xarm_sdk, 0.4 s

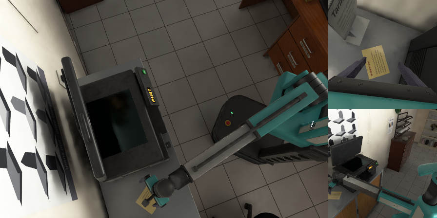R 557 764 82, 22 25 -94, 83 -56 4, 120. Camera 533 646 1371, 10 -23 -97, -91 -42 0
arm.set_servo_cartesian([556.8, 764.3, 82.0, 177.5, -19.5, 56.7])
arm.set_gripper_position(794)

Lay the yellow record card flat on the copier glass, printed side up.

arm.set_servo_cartesian([542.4, 774.2, 81.1, 179.3, -15.0, 71.5])
